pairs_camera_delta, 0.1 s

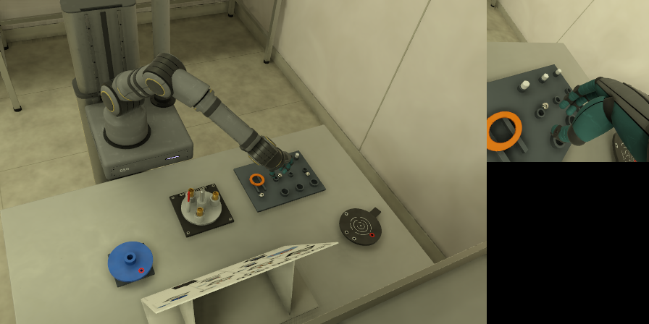R 107 32 1338, -8 63 77, 77 -45 45, 26, tips 12 21 104, 20 59 105, 5 59 105. Base. Camera 1085, 12 -65 -75

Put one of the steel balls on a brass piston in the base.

position x=+59 y=-16 z=+25 rotation rx=-2.3 ry=+5.1 rz=+7.3 grip=+1 thumb thumb_x=+0 thumb_y=+0 thumb_z=+0 index index_x=+0 index_y=+1 index_z=+1 middle middle_x=+0 middle_y=+0 middle_z=+0 | base forward=+0 left=+0 turn_left=+0.0
